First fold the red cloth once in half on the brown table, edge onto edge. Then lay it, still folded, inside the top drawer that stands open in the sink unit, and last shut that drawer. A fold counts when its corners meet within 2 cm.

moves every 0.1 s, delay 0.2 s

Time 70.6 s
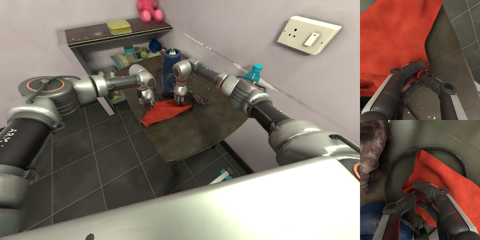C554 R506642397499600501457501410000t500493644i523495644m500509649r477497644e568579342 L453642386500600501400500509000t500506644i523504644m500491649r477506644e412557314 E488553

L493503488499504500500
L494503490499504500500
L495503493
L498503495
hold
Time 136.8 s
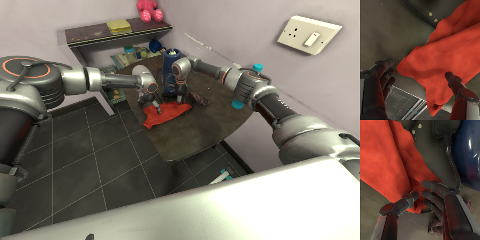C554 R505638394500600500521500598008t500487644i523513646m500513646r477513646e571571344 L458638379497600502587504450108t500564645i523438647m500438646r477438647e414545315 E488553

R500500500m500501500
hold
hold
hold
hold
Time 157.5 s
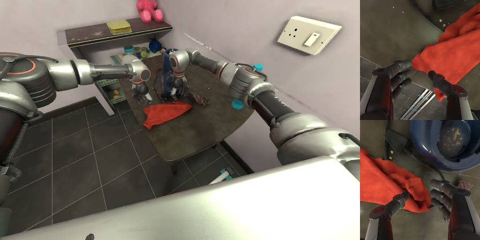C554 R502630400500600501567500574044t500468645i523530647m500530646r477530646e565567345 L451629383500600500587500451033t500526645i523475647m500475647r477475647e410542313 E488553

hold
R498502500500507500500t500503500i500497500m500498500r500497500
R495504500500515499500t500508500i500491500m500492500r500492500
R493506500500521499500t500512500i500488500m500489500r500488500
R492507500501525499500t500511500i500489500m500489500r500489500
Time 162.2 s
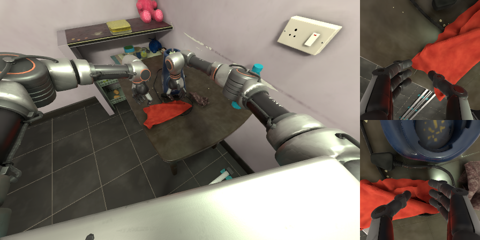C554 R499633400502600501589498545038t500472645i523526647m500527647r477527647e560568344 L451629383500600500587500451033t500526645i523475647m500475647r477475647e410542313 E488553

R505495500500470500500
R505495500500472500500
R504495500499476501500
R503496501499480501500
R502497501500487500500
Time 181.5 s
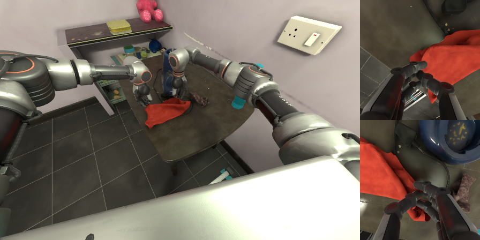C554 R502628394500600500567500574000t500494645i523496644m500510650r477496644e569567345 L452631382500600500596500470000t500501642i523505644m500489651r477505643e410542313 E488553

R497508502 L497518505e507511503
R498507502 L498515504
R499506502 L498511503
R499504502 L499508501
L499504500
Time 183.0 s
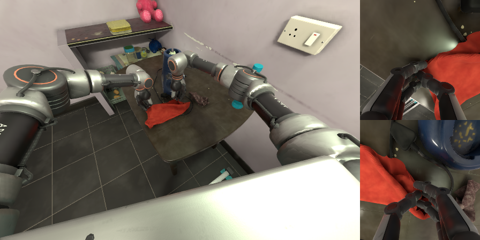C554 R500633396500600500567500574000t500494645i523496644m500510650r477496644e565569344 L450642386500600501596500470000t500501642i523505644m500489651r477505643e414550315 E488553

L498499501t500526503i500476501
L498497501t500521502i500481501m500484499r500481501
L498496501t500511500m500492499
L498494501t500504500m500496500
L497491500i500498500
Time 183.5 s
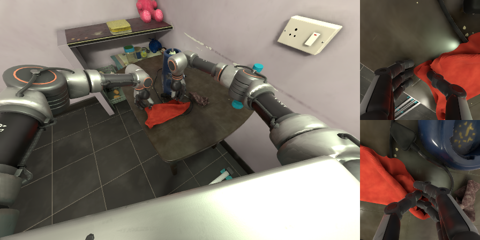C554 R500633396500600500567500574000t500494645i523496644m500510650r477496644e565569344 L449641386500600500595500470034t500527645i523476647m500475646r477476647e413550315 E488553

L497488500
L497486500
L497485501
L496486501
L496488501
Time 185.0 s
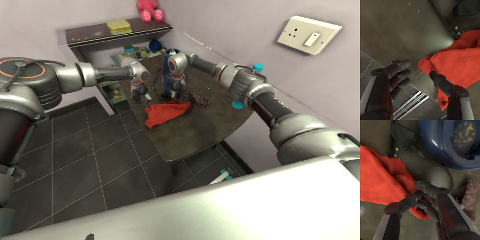C554 R500633396500600500567500574000t500494645i523496644m500510650r477496644e565569344 L448634386500600500593500464039t500529645i523472647m500472647r477472647e412545314 E488553

L502517499500503500500
L500513499
L500509499
L500505499
hold
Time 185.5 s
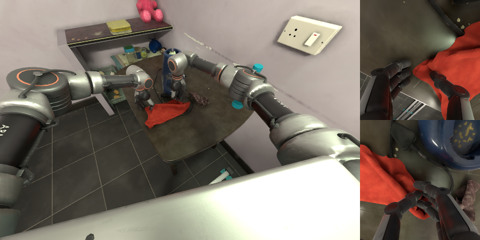C554 R500633396500600500567500574000t500494645i523496644m500510650r477496644e565569344 L450643386500600500590500457040t500529645i523472647m500472647r477472647e414552315 E488553

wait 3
Lt500501501
Lt500496501i500505500m500505500r500505500
L501504499
L502504499t500495500i500505500m500505500r500505500
L502504499t500495500i500505500m500505500r500505500
L501504499t500495500i500505500m500505500r500505500
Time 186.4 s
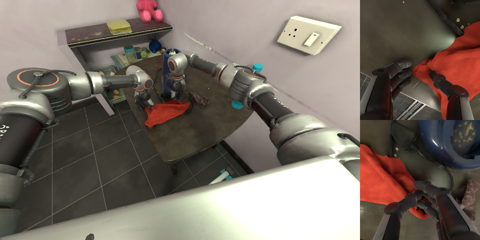C553 R500633396500600500567500574000t500494645i523496644m500510650r477496644e565569345 L451643386501600500590499457033t500527645i523476647m500476647r477476647e414552315 E488553

L501504499t500495500i500505500m500505500r500505500
L502504499i500505500m500505500r500505500
L502504498t500496500i500505500m500505500r500505500
Lt500496500i500505500m500505500r500505500
L501504499t500496501i500505500m500505500r500505500
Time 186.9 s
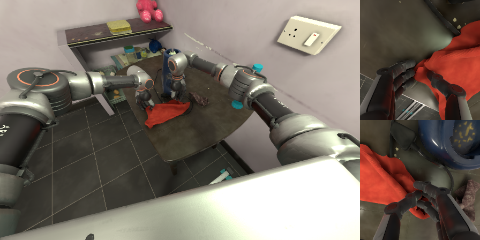C554 R500633396500600500567500574000t500494645i523496644m500510650r477496644e565569345 L452643385501600500590499457021t500521644i523483647m500482647r477482647e414552315 E488553

L502503499i500505500m500505500r500505500
L502503499t500496501i500506500m500505500r500505500
L502504499t500496500i500506500m500505500r500505500
L502504498t500495500i500506500m500505500r500505500
L502504498i500506500m500505500r500505500
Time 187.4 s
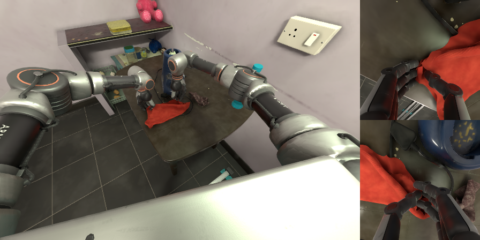C554 R500633396500600500567500574000t500494645i523496644m500510650r477496644e565569345 L453643385501600500590499457011t500517645i523489647m500488647r477488647e414552315 E488553

L501504499t500496501i500506500m500506500r500505500
L501504499t500497501i500506500m500506500r500505500
Lt500496501m500506500r500505500
Lt500499499i500502499m500503498r500501499
Lt500493497i500504498m500507497r500504498
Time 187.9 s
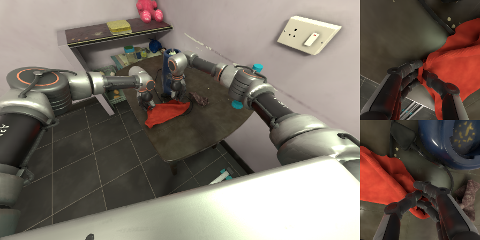C553 R500633396500600500567500574000t500494645i523496644m500510650r477496644e565569345 L454643384501600500590500457000t500512645i523498647m500494648r477495647e414552315 E488553

Lt500488495i500507497m500510496r500506498
Lt500486494i500507497m500511496r500507498
L500504500r500505498
hold
hold
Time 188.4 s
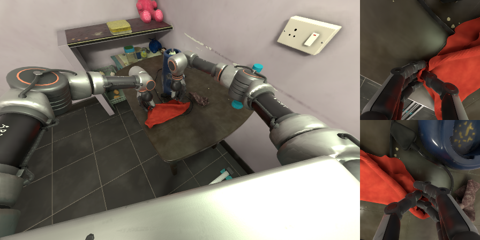C553 R500633396500600500567500574000t500494645i523496644m500510650r477496644e565569345 L454643384500600500590500457000t500511645i523505644m500493648r477503644e414552315 E488553

R501498500 L501499498e500494500
R502494499 L502492496
R503490497 L504480494
R503486495 L505471491
R504485494 L505469490
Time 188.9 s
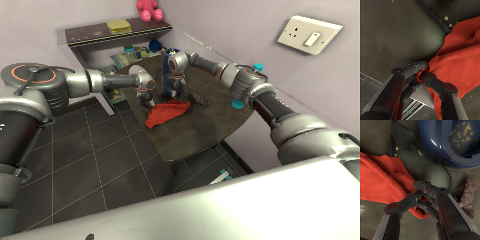C554 R501631395500600500567500574000t500494645i523496644m500510650r477496644e566569344 L455640382500600500590500457000t500509644i523506644m500492649r477504644e414549314 E488553

R504486495 L506471491
R503489496 L505477494e497482497
R502493498 L503484496
R501496499 L501492497
hold
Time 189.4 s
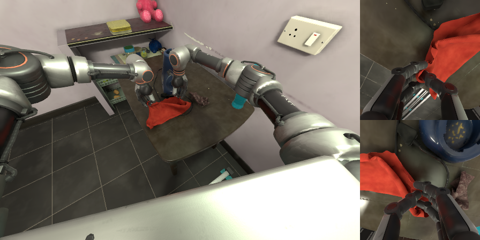C554 R503624393500600500567500574000t500494645i523496644m500510650r477496644e571565345 L458625378500600501590500457000t500509644i523506644m500492649r477504644e410537313 E488553

hold
hold
hold
hold
L501500499
L501499499
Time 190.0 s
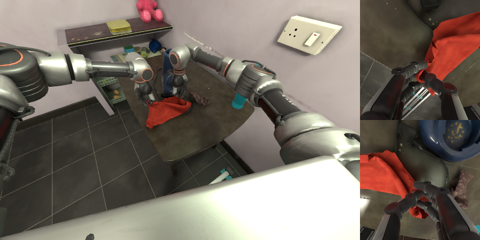C554 R503624393500600500567500574000t500494645i523496644m500510650r477496644e571565345 L458624378500600500590500457000t500509644i523506644m500492649r477504644e409537313 E488553

hold
hold
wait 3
R501499499 L500499499
R503492495 L503492496
R506483491 L505483491
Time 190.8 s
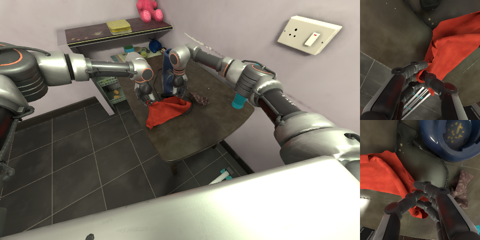C554 R503624393500600500567500574000t500494645i523496644m500510650r477496644e571565345 L458624377500600500590500457000t500509644i523506644m500492649r477504644e409537312 E488553

R509474487 L508474486
R511469484 L510469483
R512465481 L510465482e496473492
R513463480 L511462481
R513460479499501500500 L511460480499501500500
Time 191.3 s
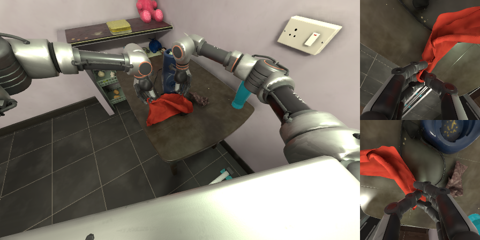C554 R507611387499600501567500574000t500494644i523496644m500510650r477496644e578561345 L462612371500600501590500457000t500509644i523506644m500492649r477504644e407530310 E488553

R512458479 L510459478
R511456478e515473498 L509457478
R510455477e515462496 L509455477e499483494
R510453476e515458494 L509453476e499471485
R510454476e513460493 L508454476e501467482
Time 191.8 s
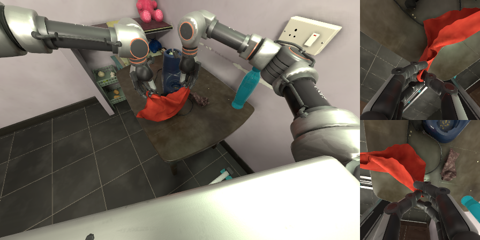C554 R514590375499600501568500573000t500494644i523496644m500510650r477496644e589551344 L467590360500600501590500456000t500509644i523506644m500492649r477504644e404515304 E488553

R509455477e511461491 L508455478e500472484
R509459479e510462490 L507459480e500478486
R507465483e508468490 L505466483
R505473487e504479493 L504474487
R503485493 L503485493
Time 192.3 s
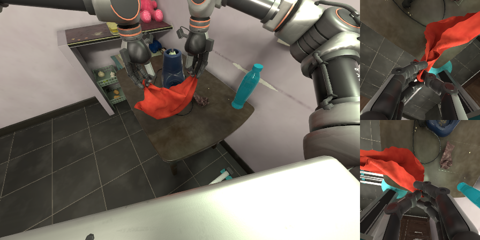C554 R519564362499600501568500573000t500494644i523496644m500510650r477496644e597526339 L472564347500600501590500456000t500509644i523506644m500492649r477504644e403499295 E488553

R501496498
hold
hold
hold
hold
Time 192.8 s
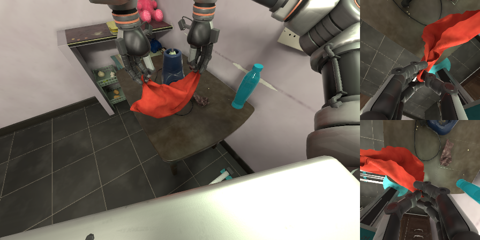C554 R520560360500600500568500573000t500494644i523496644m500510650r477496644e597524338 L472561345500600500590500456000t500509644i523506644m500492649r477504644e404497293 E488553

hold
hold
hold
hold
hold
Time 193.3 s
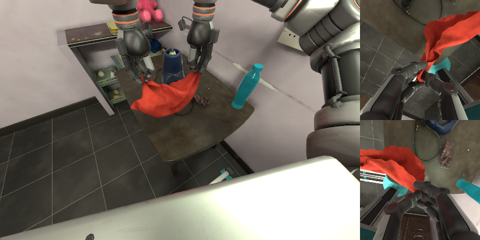C554 R520560360500600500568500573000t500494644i523496644m500510650r477496644e597524338 L472561345500600500590500456000t500509644i523506644m500492649r477504644e404497293 E488553

hold
hold
hold
hold
hold
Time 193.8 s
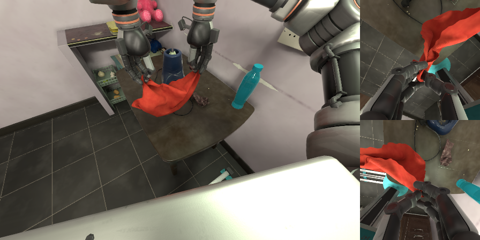C554 R520560360500600500568500573000t500494644i523496644m500510650r477496644e597524338 L472561345500600500590500456000t500509644i523506644m500492649r477504644e404497293 E488553

hold
hold
hold
hold
hold
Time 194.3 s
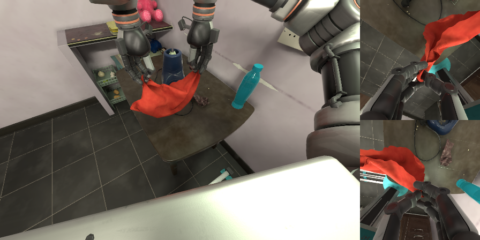C554 R520560360500600500568500573000t500494644i523496644m500510650r477496644e597524338 L472561345500600500590500456000t500509644i523506644m500492649r477504644e404497293 E488553

hold
hold
hold
hold
hold
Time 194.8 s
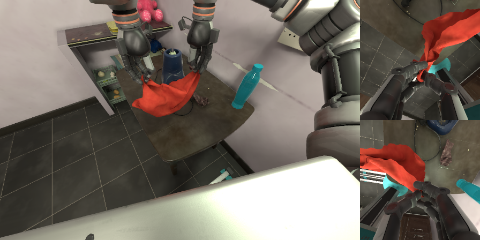C554 R520560360500600500568500573000t500494644i523496644m500510650r477496644e597524338 L472561345500600500590500456000t500509644i523506644m500492649r477504644e404497293 E488553

hold
hold
hold
hold
hold
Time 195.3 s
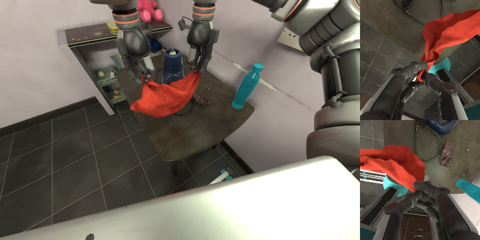C554 R520560360500600500568500573000t500494644i523496644m500510650r477496644e597524338 L472561345500600500590500456000t500509644i523506644m500492649r477504644e404497293 E488553

hold
hold
hold
hold
hold
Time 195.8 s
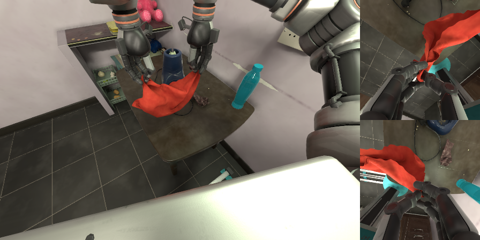C554 R520560360500600500568500573000t500494644i523496644m500510650r477496644e597524338 L472561345500600500590500456000t500509644i523506644m500492649r477504644e404497293 E488553

hold
hold
hold
hold
hold
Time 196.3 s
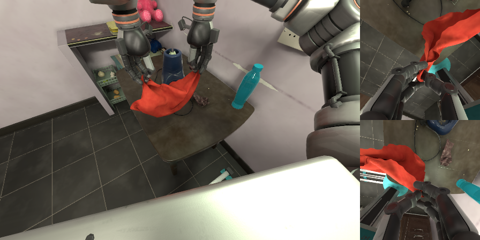C554 R520560360500600500568500573000t500494644i523496644m500510650r477496644e597524338 L472561345500600500590500456000t500509644i523506644m500492649r477504644e404497293 E488553

hold
hold
hold
hold
hold
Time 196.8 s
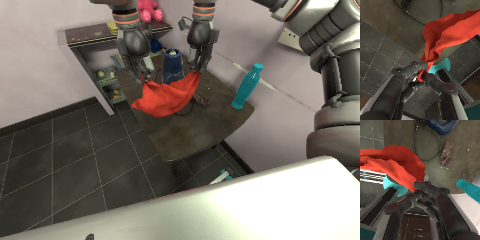C554 R520560360500600500568500573000t500494644i523496644m500510650r477496644e597524338 L472561345500600500590500456000t500509644i523506644m500492649r477504644e404497293 E488553

hold
hold
hold
hold
hold
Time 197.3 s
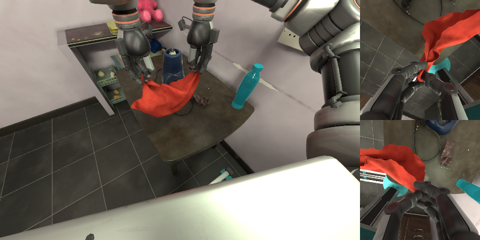C554 R520560360500600500568500573000t500494644i523496644m500510650r477496644e597524338 L472561345500600500590500456000t500509644i523506644m500492649r477504644e404497293 E488553

hold
hold
B500500497
B500500493
B500499489
B500499484
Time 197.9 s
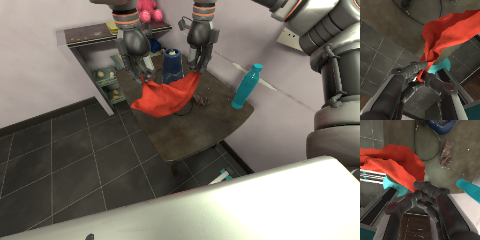C554 R520560360500600500568500573000t500494644i523496644m500510650r477496644e597524338 L472561345500600500590500456000t500509644i523506644m500492649r477504644e404497293 E488553

B501499479
B501499475
B500498471
B500498467
R501499499 B501498463
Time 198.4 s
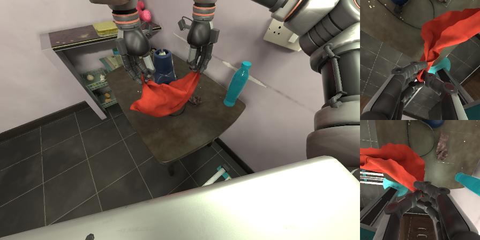C554 R520560360500600500568500573000t500494644i523496644m500510650r477496644e598524337 L472561345500600500590500456000t500509644i523506644m500492649r477504644e404497293 E488553

B501498459
B502498454
B502497450
B502496447
B503496444
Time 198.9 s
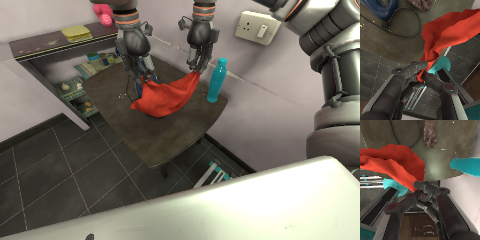C554 R520560360500600500568500573000t500494644i523496644m500510650r477496644e598524338 L472561345500600500590500456000t500508644i523506644m500492649r477504644e404497293 E488553

B503496440
B503496437
B504496434
B505495431
B506495429
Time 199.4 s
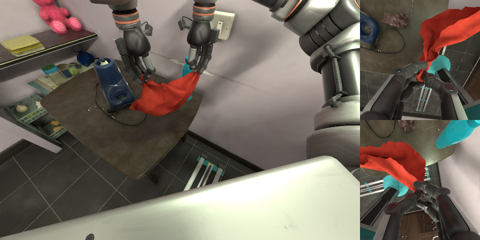C554 R520560360500600500568500573000t500494644i523496644m500510650r477496644e597524338 L472561345500600500590500456000t500508644i523506644m500492649r477504644e404497294 E488553

B506495426
B507495424
B508495422
B509495420
B509496418
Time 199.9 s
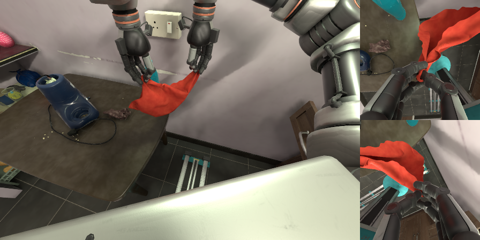C554 R520560360499600500568500573000t500494644i523496644m500510650r477496644e594524340 L472560345500600500590500456000t500508644i523506644m500491649r477504644e401497290 E488553

B510496416
B511496415
B511497415
B511498414
B512498414
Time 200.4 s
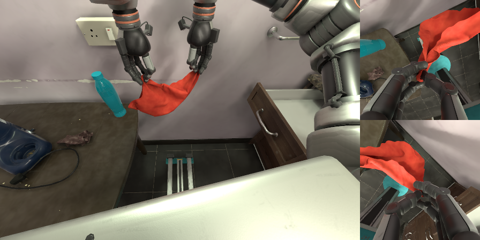C554 R520560360499600500568500573000t500495644i523496644m500510650r477496644e594524340 L472560345500600500590500456000t500508644i523506644m500491649r477504644e402497289 E488553

B513499414
B512500413
B512501413
L500500499501501500500 B511502414
B511502415
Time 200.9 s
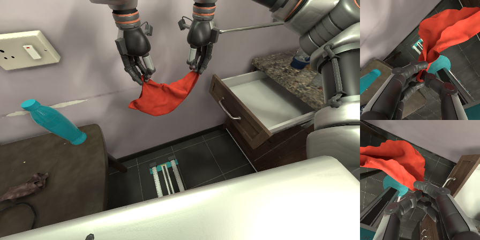C554 R520560360499600500568500573000t500495644i523496644m500510650r477496644e594524340 L472561345500600500590500456000t500508644i523506644m500491649r477504644e402497289 E488553

B511503416
B510504417
B509504419
B509504420
B508505422
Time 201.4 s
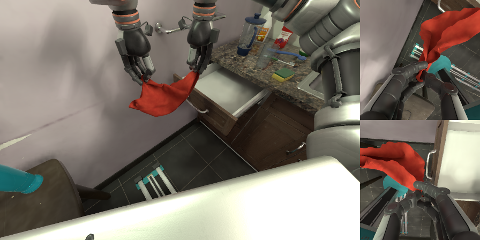C554 R520560360499600500568500573000t500495644i523496644m500510650r477496644e597524337 L472561345500600500590500456000t500508644i523506644m500491649r477504644e404497293 E488553

Lm500514494 B507505424
B507504427
B506505429
B505505431
B504504434
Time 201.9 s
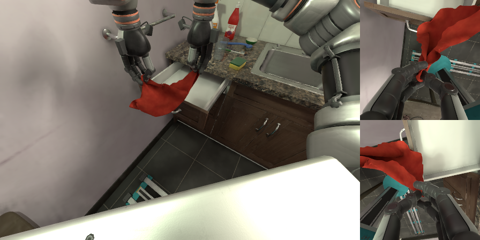C554 R520560360499600500568500573000t500495644i523496644m500510650r477496644e597524337 L472561345500600500590500456000t500508644i523506644m500491649r477504644e403497293 E488553

B503504438
B503504441
B503504444
B502504448
B502503452
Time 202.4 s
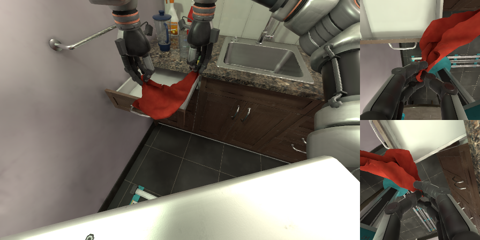C554 R520560360499600500568500573000t500495644i523496644m500510650r477496644e597524338 L472561345500600500590500456000t500508644i523506644m500491649r477504644e403497293 E488553

B502502455
B501502459
B500502464
B500502468
B501501472
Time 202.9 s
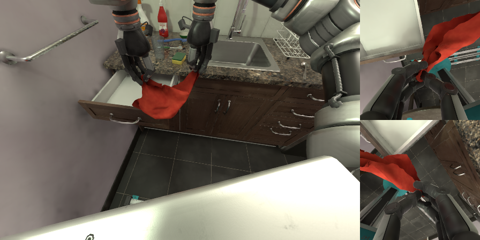C554 R520560360499600500568500573000t500495644i523496644m500510650r477496644e597524337 L472561345500600500590500456000t500508644i523506644m500491649r477504644e403497293 E488553

B501501476
B500501480
B500501485
B500500490
B500500494
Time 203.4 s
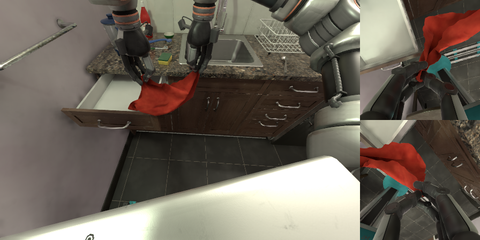C554 R520560360499600500568500573000t500495644i523496644m500510650r477496644e597524338 L472561345500600500590500456000t500508644i523506644m500491649r477504644e403497293 E488553

L500500501
hold
hold
hold
hold
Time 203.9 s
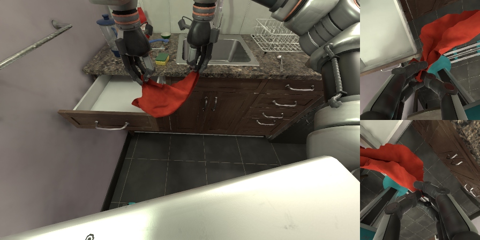C554 R520560360500600500568500573000t500495644i523496644m500510650r477496644e597524338 L472561345500600500590500456000t500508644i523506644m500491649r477504644e404497293 E488553

hold
hold
hold
hold
E506498
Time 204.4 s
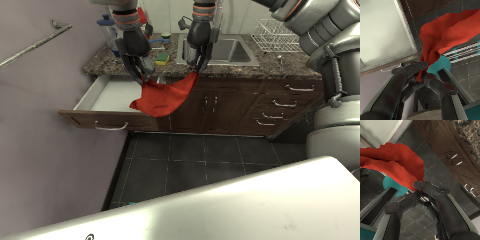C554 R520560360500600500568500573000t500495644i523496644m500510650r477496644e597524338 L472561345500600500590500456000t500508644i523506644m500491649r477504644e404497293 E488553

E527489
E557476
E583464
E592460
E580465
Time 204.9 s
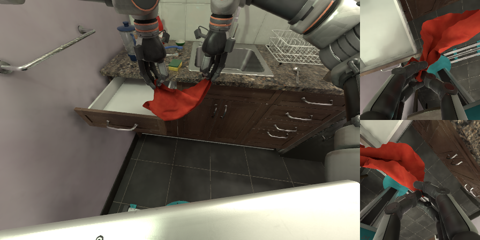C549 R544562353500600500581500559000t500495644i523496644m500510650r477496644e615525317 L494562348500600500579500439000t500508644i523506644m500491649r477504644e417498310 E499549

E551478
hold
hold
hold
hold
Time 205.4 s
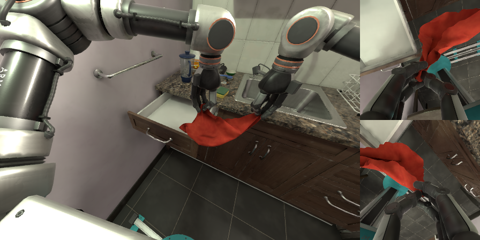C542 R576564336500600500594500534000t500495644i523496644m500510650r477496644e634527281 L526564344500600500559500420000t500508644i523506644m500491649r477504644e442500330 E515542

hold
hold
hold
hold
hold
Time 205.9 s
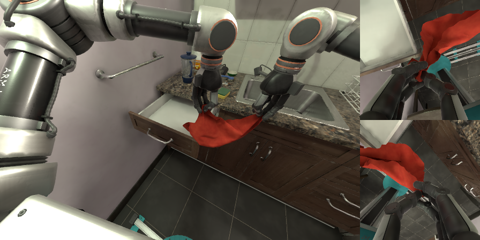C542 R576564336500600500594500534000t500495644i523496644m500510650r477496644e634527281 L527564344500600500559500419000t500508644i523506644m500491649r477504644e442500330 E515542

hold
hold
hold
hold
hold
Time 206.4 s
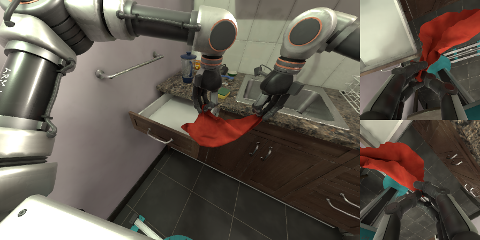C542 R576564336500600500594500534000t500495644i523496644m500510650r477496644e634527281 L527564344500600500559500419000t500508644i523506644m500491649r477504644e442500330 E515542

hold
hold
hold
hold
hold
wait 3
